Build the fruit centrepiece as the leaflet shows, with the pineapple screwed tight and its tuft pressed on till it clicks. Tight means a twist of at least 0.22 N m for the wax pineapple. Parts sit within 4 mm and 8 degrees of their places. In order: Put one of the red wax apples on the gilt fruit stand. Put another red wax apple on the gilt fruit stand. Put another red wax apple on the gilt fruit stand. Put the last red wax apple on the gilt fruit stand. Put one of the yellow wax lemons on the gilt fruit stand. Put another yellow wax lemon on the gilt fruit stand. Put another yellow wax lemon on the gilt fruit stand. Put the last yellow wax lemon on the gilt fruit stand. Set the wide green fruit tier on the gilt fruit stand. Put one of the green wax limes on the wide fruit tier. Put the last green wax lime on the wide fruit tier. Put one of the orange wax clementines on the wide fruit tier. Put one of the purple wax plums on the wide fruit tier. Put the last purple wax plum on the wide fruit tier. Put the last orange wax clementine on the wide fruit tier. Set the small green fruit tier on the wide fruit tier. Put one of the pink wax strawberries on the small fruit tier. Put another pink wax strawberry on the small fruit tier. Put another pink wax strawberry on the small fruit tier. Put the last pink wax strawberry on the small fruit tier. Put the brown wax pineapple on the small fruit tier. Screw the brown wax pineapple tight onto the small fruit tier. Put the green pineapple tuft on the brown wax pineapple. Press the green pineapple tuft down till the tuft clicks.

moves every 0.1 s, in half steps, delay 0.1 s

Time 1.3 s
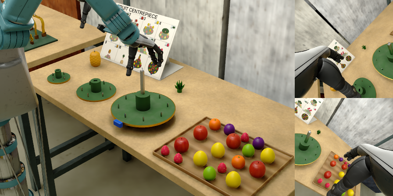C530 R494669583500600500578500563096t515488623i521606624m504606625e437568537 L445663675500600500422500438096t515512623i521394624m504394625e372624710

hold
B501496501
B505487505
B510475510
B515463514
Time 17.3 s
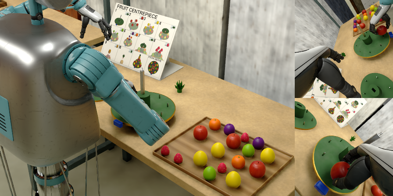C530 R473733631501600500559499580046t515515624i521575625m504577625e500711556 L440690702501600500402501519096t515512623i521394624m504394625e352668698

hold
R500502502
R500504504
R500506502
R500508500
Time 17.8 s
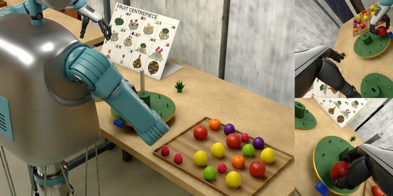C530 R473734631501600500559499580046t515515624i521575625m504577625e500711556 L440690702501600500402501519096t515512623i521394624m504394625e351668698

R500510500
R498510500
R500512500
R500514500
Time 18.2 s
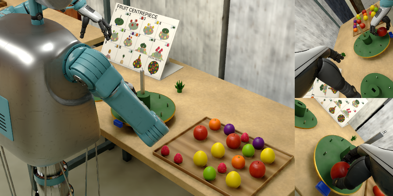C530 R473735631501600500559499580046t515515624i521575625m504577625e500711555 L440690702501600500402501519096t515512623i521394624m504394625e351668698

R500514500
R500512502
R500512502
R500510500
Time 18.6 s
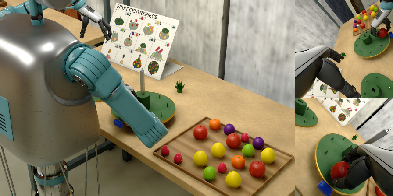C530 R473738631501600500559500580046t515515624i521575625m504577625e499712554 L440690702501600500402501519096t515512623i521394624m504394625e352668698

R500508500
hold
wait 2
R500502500
hold
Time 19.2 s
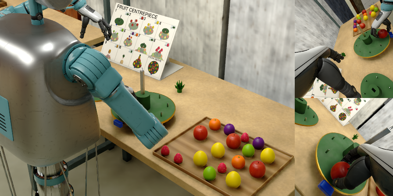C530 R473740631501600500559500580046t515515624i521575625m504577625e499712553 L440690702501600500402501519096t515512623i521394624m504394625e352668698

R500504500
R500504500
hold
Rt503528494i498482496m501489497
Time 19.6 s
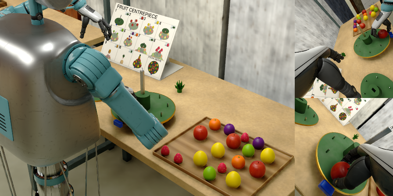C530 R473741631501600500559499580046t515515624i521575625m504577625e499712553 L440690702501600500402501519096t515512623i521394624m504394625e352668698

hold
hold
R500502500
R500504500
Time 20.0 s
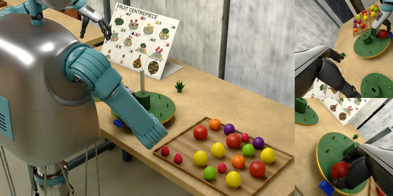C530 R473741631501600500559499580046t516515624i520575625m504576625e499712553 L440690702501600500402501519096t515512623i521394624m504394625e351668698

R500506500
R500508500
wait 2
R500504502
R500500502
R500496500
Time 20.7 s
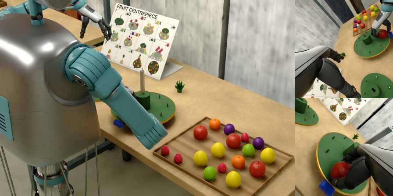C530 R473741631501600500559500580046t516515624i520575625m504576625e499712553 L440690702501600500402501519096t515512623i521394624m504394625e351668698

R500494500
hold
Rt501528493i500483496m501490497
hold
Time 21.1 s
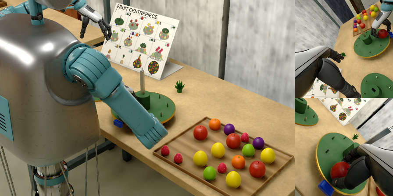C530 R473740631501600500559500580046t516515624i520575625m504576625e499712553 L440690702501600500402501519096t515512623i521394624m504394625e351668698

hold
R500502500
R500504500
R500506500
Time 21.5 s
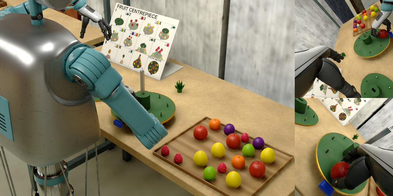C530 R473740631501600500559499580046t516515624i521575625m505576625e499712553 L440690702501600500402501519096t515512623i521394624m504394625e352668698

hold
R500502500
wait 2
Rt500514498i499491499m500495499
Rt500499500i500499500m500499500
Ri500501500m500501500
R500504500t500499500i500502500m500502500
Rt500499500i500502500m500503500
Rt500498500i500503500m500503500
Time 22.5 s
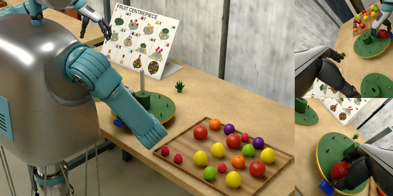C530 R473741631501600500559499580050t516512624i521577625m504578625e498712553 L440690702501600500402501519096t515512623i521394624m504394625e351668698

Rt500493500i500509500m500508500
Rt500491500i500511500m500510500
Rt499493500
Rt499497500
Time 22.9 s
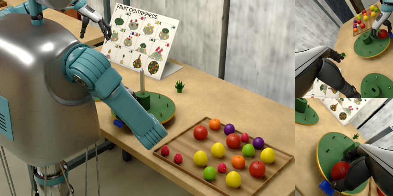C530 R473741631501600500559500580063t516507624i521585626m504585625e498712553 L440690702501600500402501519096t515512623i521394624m504394625e352668698

hold
hold
Rt500501500
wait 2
R500478500e509492511
R502458498
